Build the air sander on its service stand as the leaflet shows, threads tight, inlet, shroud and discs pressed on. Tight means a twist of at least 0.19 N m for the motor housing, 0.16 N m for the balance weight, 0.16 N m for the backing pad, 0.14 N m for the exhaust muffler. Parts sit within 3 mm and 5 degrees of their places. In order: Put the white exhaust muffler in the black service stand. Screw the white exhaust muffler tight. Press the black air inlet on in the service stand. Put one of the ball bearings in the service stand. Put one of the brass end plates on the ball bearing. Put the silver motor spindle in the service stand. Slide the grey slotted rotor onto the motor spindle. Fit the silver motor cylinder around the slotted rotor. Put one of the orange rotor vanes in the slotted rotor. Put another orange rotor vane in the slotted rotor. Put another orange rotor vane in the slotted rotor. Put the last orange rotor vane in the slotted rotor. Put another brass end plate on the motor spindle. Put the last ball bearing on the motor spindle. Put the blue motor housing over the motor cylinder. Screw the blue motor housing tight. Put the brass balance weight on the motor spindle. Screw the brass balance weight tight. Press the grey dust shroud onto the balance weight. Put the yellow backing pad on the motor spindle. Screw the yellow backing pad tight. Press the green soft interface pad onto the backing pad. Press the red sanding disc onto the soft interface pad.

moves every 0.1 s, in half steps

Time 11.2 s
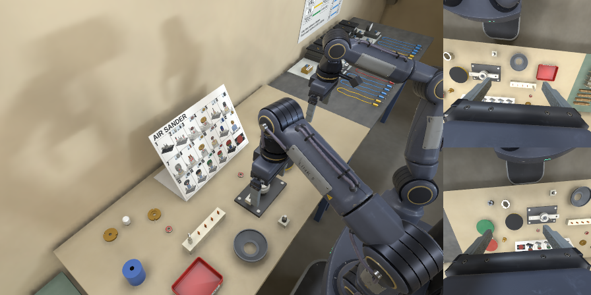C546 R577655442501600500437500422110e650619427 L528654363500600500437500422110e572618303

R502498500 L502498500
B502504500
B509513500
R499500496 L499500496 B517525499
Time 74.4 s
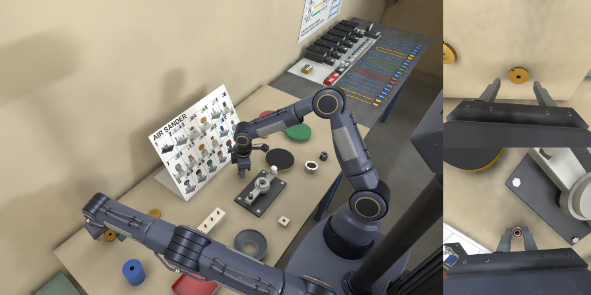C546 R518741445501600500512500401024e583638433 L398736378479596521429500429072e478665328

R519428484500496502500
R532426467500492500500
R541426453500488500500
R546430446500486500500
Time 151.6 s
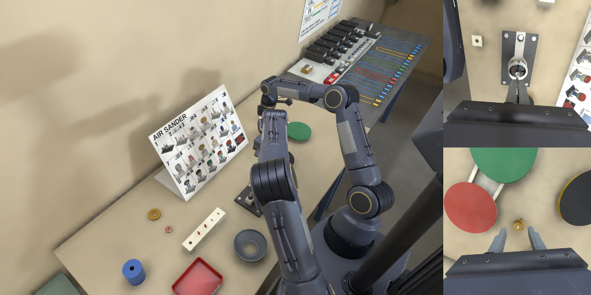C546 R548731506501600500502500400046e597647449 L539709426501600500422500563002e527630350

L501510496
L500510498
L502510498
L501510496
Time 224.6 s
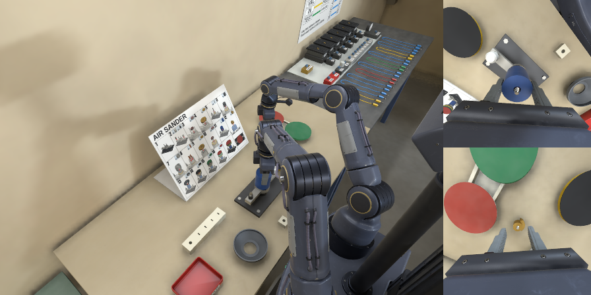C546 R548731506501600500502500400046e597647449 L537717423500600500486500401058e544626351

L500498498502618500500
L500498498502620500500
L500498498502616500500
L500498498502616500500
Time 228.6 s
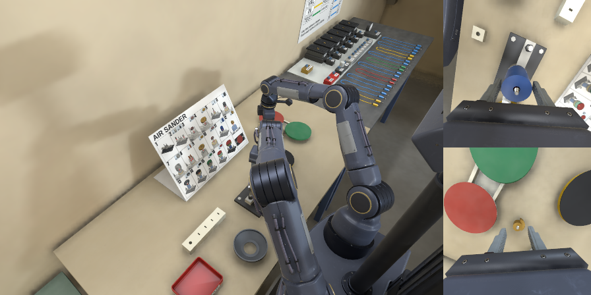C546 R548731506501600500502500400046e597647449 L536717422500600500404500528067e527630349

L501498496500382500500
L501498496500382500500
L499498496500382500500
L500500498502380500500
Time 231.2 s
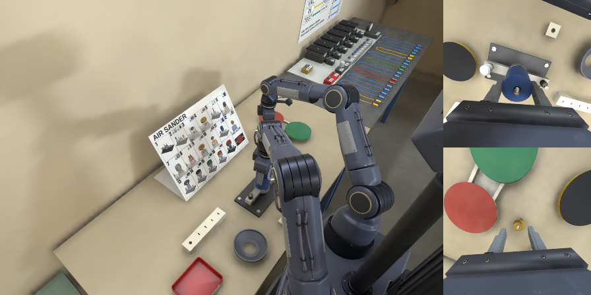C546 R548731506501600500502500400046e597647449 L537717423500600500443500418058e539627350

L502498498502620500500
L502498498502618500500
L501498496502620500500
L499498496502620500500
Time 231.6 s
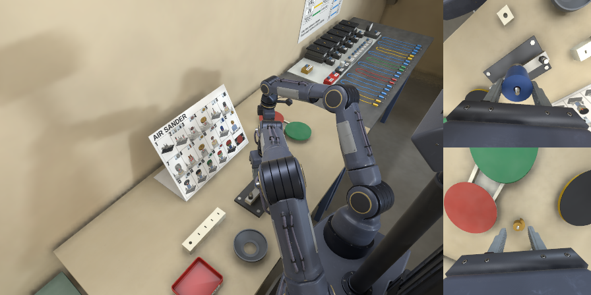C546 R548731506501600500502500400046e597647449 L537717422500600500402500481058e531629350

L499498496500620500500
L499498496500622500500
L497498496500620500500
L497498496500622500500
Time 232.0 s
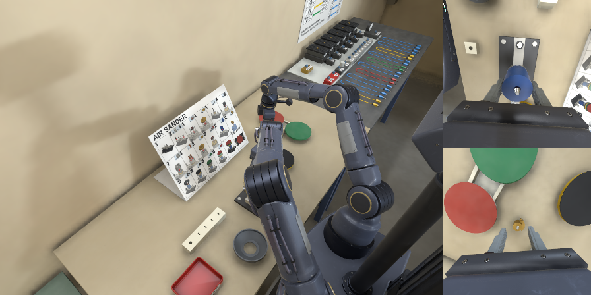C546 R548731506501600500502500400046e597647449 L537718422500600500432500573058e524631350

L497498496500620500500
L497498496500620500500
L497498496500620500500
L497498496500618500500
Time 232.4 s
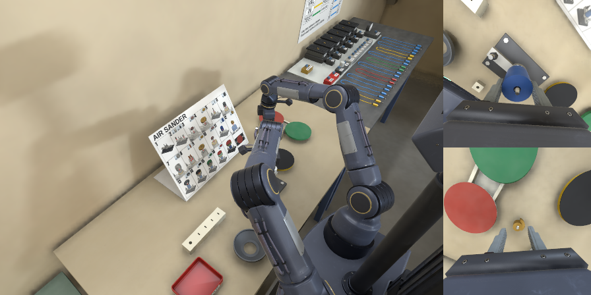C546 R548731506501600500502500400046e597647449 L536718422500600500514500599058e517635350

L497498496500620500500
L498498498500622500500
L498498498500620500500
L498498498500620500500
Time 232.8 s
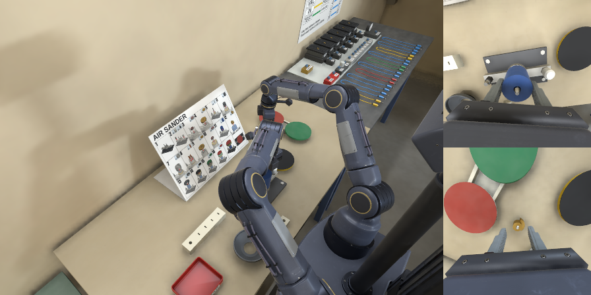C546 R548731506501600500502500400046e597647449 L536718422500600500587500550058e510640351

L498498498502618500500
L500498500502612500500
L500498500502570500500
L500498500502526500500
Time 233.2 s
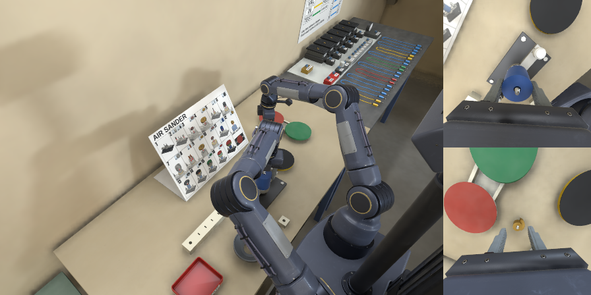C546 R548731506501600500502500400046e597647449 L536718422500600500599500488058e506644351

hold
hold
L500496500502492500515
L500496500502480500509
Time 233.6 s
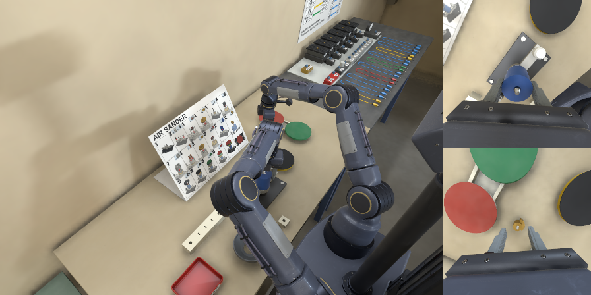C546 R548731506501600500502500400046e597647449 L536718422500600500600500491058e506644351

L500496500502448500500
L500496500502414500500
L500496498500390500500
L502498498500382500500e522482499
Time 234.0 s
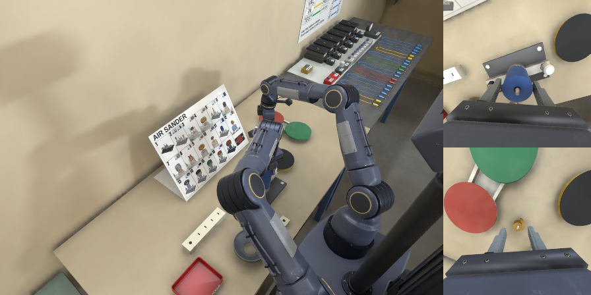C546 R548731506501600500502500400046e597647449 L536717423500600500585500553067e510640351

L500498498500382500500
L499500496500380500500
L500500498500380500500
L500500498500384500500
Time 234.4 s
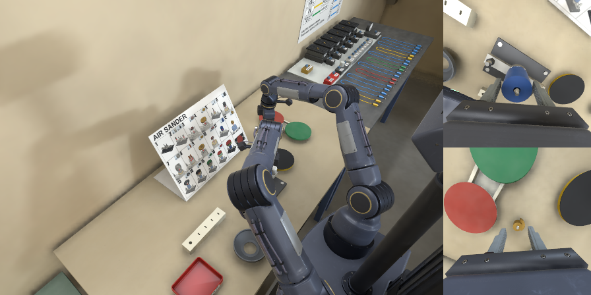C546 R548731506501600500502500400046e597647449 L536717422500600500512500599067e515636350

L500500498500382500500
L502500498500382500500
L502498498500382500500
L502498498500380500500
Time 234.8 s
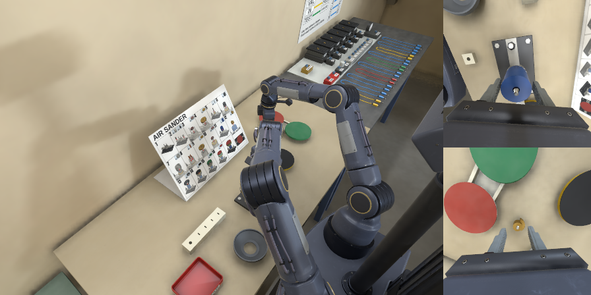C546 R548731506501600500502500400046e597647449 L536718422500600500431500572067e522632350

L501498496500380500500
L501498496500382500500
L500498498500382500500
L500498498500382500500
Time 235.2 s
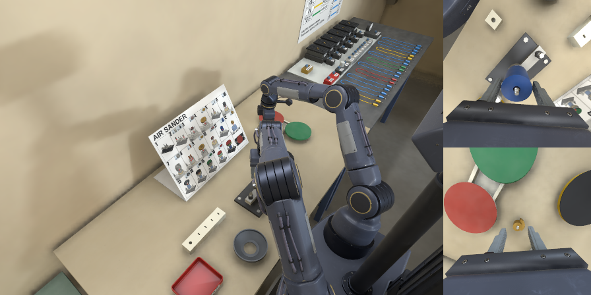C546 R548731506501600500502500400046e597647449 L537718422500600500400500493067e529629350

L501498496502384500500
L501498496502380500500
L501498496500382500500
L502498498500380498500
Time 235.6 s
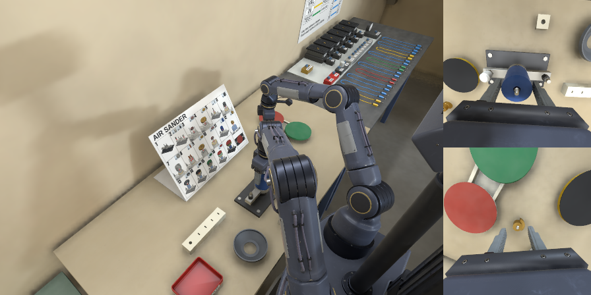C546 R548731506501600500502500400046e597647449 L537717423500600500444500417067e537627350

L500500498500380500500
L500500498500384500500
L502500498500380500500
L500498498500380500480
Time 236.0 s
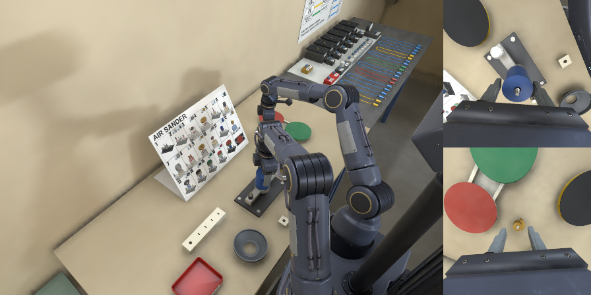C546 R548731506501600500502500400046e597647449 L537718423500600500528500404067e545627351

L500498498500382500500
L500498498500392500500
L499498496502430500500
L498498498
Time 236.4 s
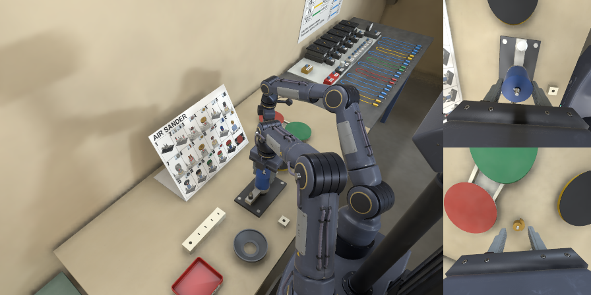C546 R548731506501600500502500400046e597647449 L536718423501600500579500438059e552627352

hold
L498498498500500502500
hold
hold
L498498498500552502500
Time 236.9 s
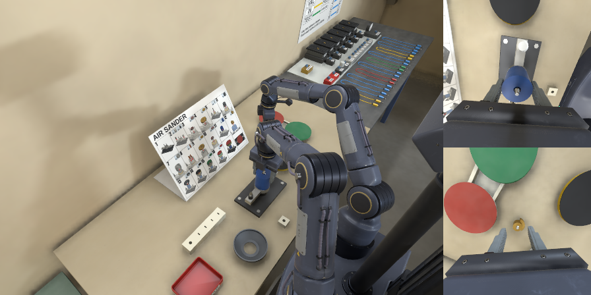C546 R548731506501600500502500400046e597647449 L536718423501600500578500437059e552627352

L500498498500600502500
L500498498502618502500
L500498498502620502500
L500498498502618500500
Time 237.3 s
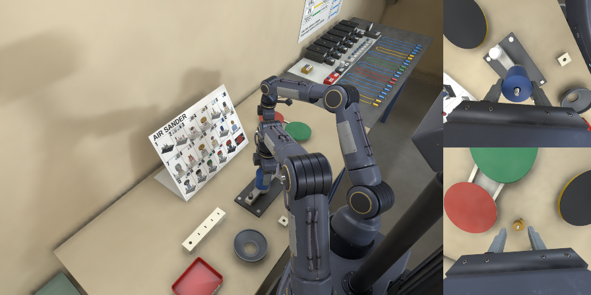C546 R548731506501600500502500400046e597647449 L537718423500600500502500400059e545627351

L500498498502620500500
L500498498502618500500
L500498498502618500500
L500498498502620500500
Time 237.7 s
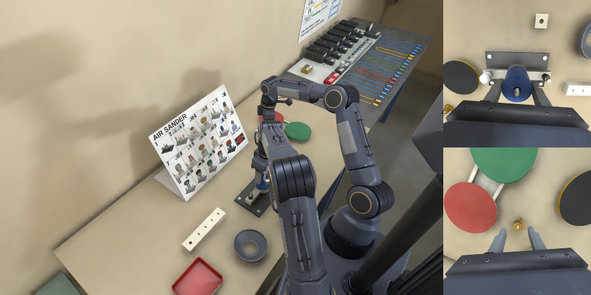C546 R548731506501600500502500400046e597647449 L537718422500600500424500435059e537628350

L500496498502620500500
L500496498502618500500
L500498498502616498500
L500498498502620498500
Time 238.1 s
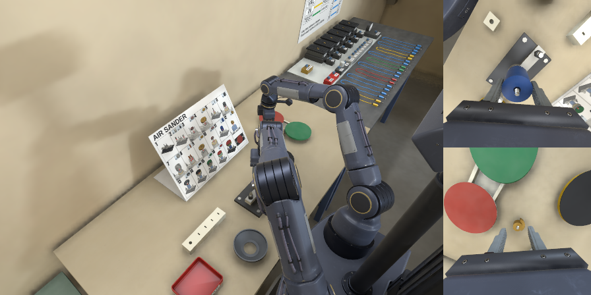C546 R548731506501600500502500400046e597647449 L537718422500600500402500518059e529629350

L500498498502620500500
L499498496500618500500
L499496496500618500500
L499496496500600500500
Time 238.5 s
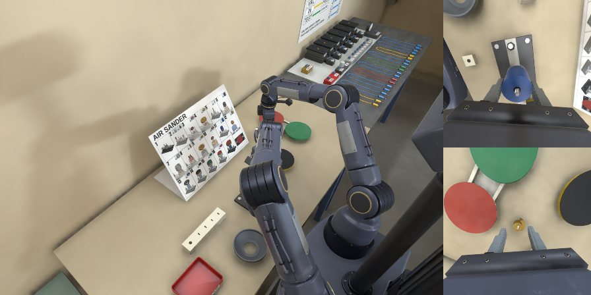C546 R548731506501600500502500400046e597647449 L536718422500600500450500587059e522632350

L499496496500586500500
L499496496500582500500
L499498496500582500500
L499498496500580500500
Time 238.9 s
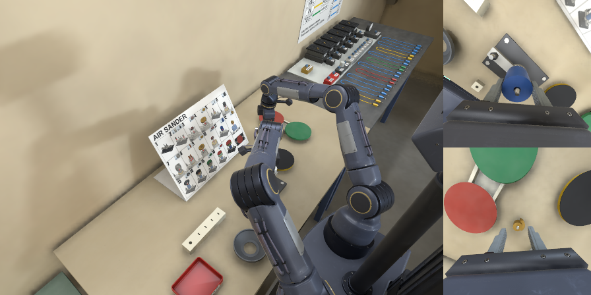C546 R548731506501600500502500400046e597647449 L536718422500600500507500600058e517635350

L499498496500582500500
L501498496500586500500
L503498495500586500500
L503498495502586502500
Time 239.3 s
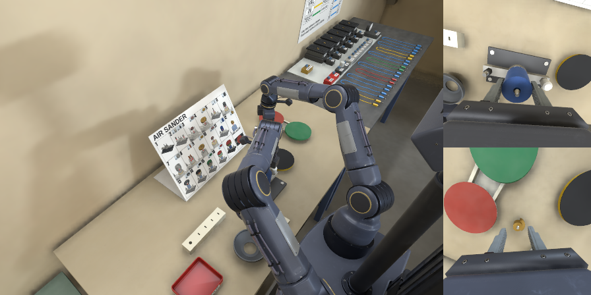C546 R548731506501600500502500400046e597647449 L536718423500600500561500579059e512638350

L503498495502582500500
L503500495500554500500
L501500496500524500500
hold
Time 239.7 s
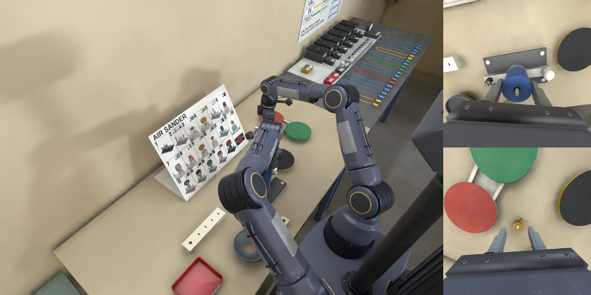C546 R548731506501600500502500400046e597647449 L536718423500600501581500558059e510640350

hold
R497512496 L501500496500506500514
R495526497 L501500496500506500509
R497534496
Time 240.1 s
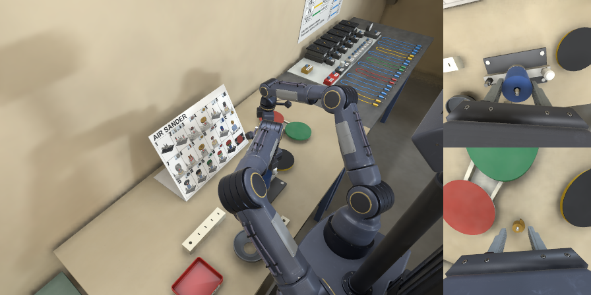C546 R547735506501600500502500400046e597648450 L536718423500600501581500558058e510640350

R499530496
R501524496
R500516498
R500508498
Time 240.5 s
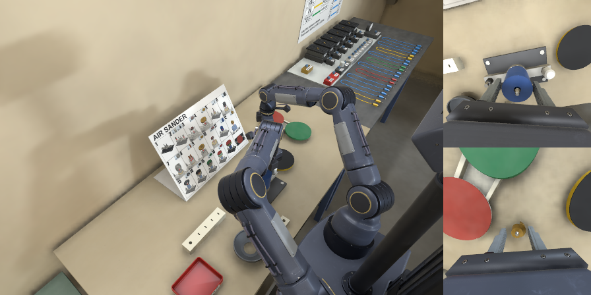C546 R547740506501600500502500400046e596650451 L536718422500600501583500556067e510640350

hold
R502498498
R502496498500500500466
hold
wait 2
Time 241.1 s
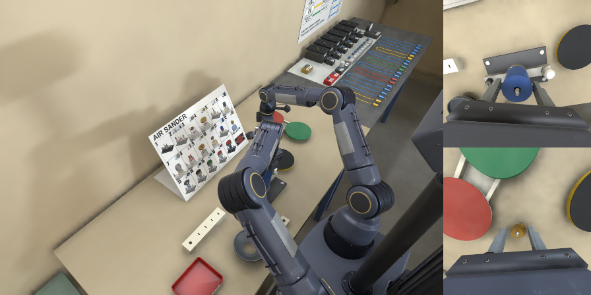C546 R547740506501600500502500400046e596650451 L536718423500600501583500556067e510640351

hold
hold
hold
hold
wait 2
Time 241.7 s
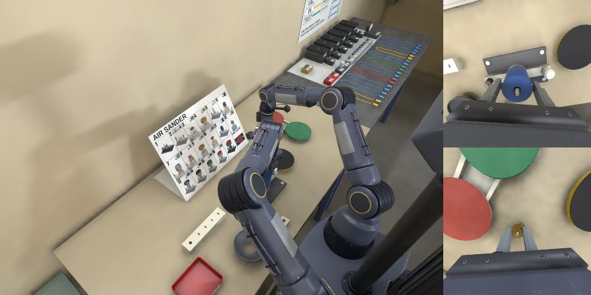C546 R547740506501600500502500400024e596650451 L536718423500600501583500556067e510640351

L502472498
L501444496
L501424487
R502494498 L498420480500494500504
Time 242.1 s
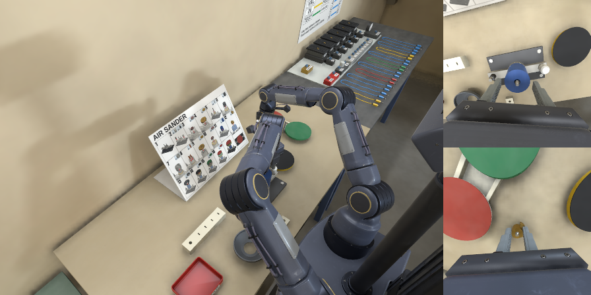C546 R547740506501600500502500400024e596650451 L536708422500600501583500556067e511637348

R502474498 L492440471500474500500
R502450491 L489468466500452500500
R497436468 L486488460500438498500
R492432442 L484498454500432498500
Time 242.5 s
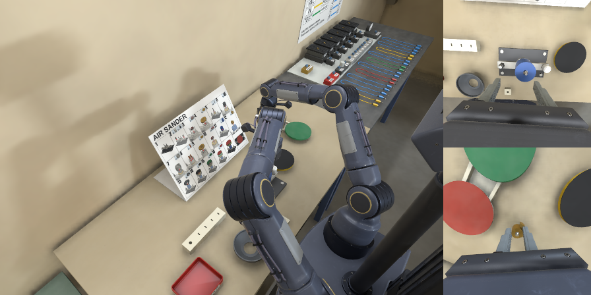C546 R547732503501600500502500400024e598646448 L534699415500600501562499579071e513631339

R490438420 L484504450500432500500
R487446409 L484506450500432500500
R486452403 L483506448498432500500
R488456402 L484506450498434500500
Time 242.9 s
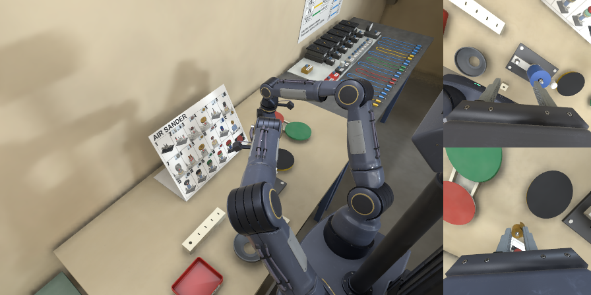C546 R545720485501600501502501400024e602634438 L530701405500600500515500599071e515626329

R488458404 L484506452500434500500
R490458402 L483508448500432500505
R490458404 L483508448500434500500
R492458402 L483508448500432500503
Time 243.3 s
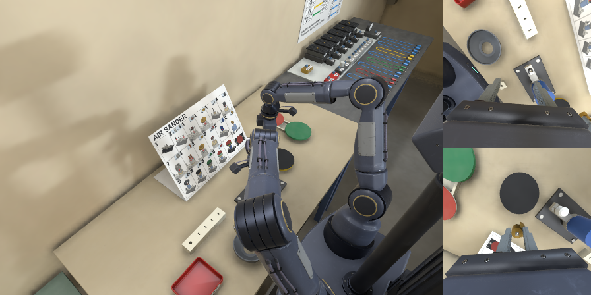C546 R542711465501600501502501400024e607626428 L527702394500600500466500594071e518622320

R492456404500502500500 L481508449500432500500
R493452407 L481508449500434500500
R489450406 L481508447500434500500
R486450403 L482510444500432500500
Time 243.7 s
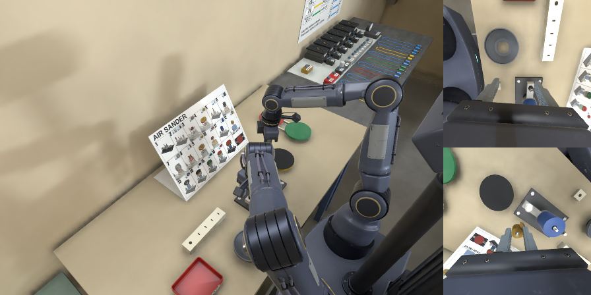C546 R540702444501600501501501400024e612621420 L522705383500600501424499565076e522619309

R486452405 L485508446500434500500
R489454408 L483508448500434500503
R492478424 L483506448500434498500
R494506444 L483506448500434498503
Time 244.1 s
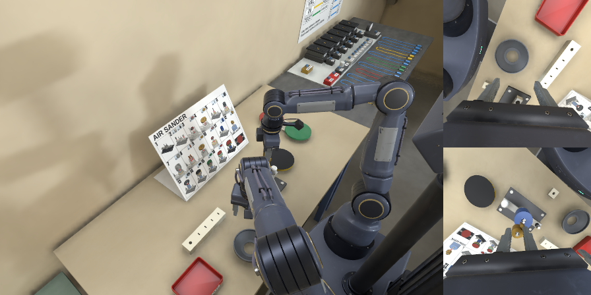C546 R537693426501600501501501400024e614619416 L519707372500600501402500521074e526618300

R498528470 L484506454498438500500
R500534490 L486506460498442500500
R502530502 L489504466500452500500
R500522502 L490502471500460500500
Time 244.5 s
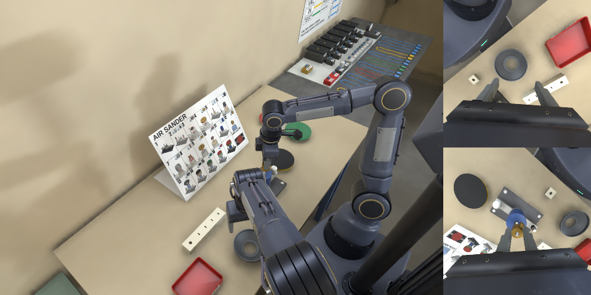C546 R537700422501600501501501400024e612620416 L515708364500600500402500478077e529618293

L494502479498472500500
L495502485498480500500
R502498500 L498500492500490500500
hold
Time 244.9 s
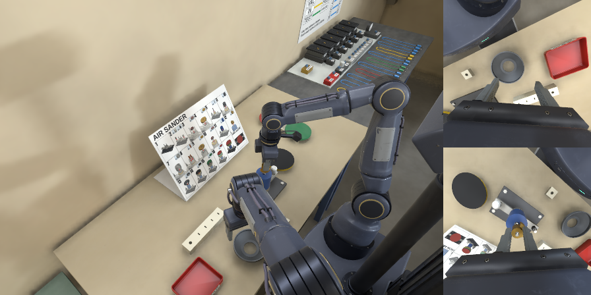C546 R536702422501600501501501400024e611620416 L514708360500600500407500462077e530618291

hold
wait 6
R502500500 L502500500
hold
hold
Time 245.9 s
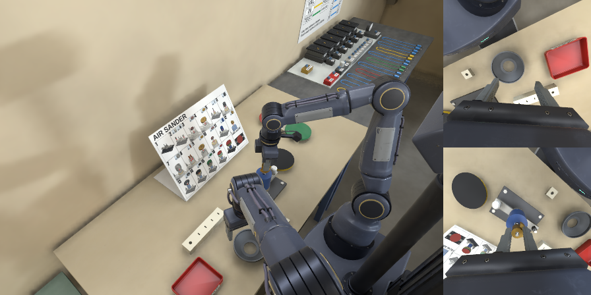C546 R536702422501600501501501400024e611620416 L514709361500600500407500463077e530618291

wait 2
R500500500500502500500
R500504500500504500500
R500508500
R500510500
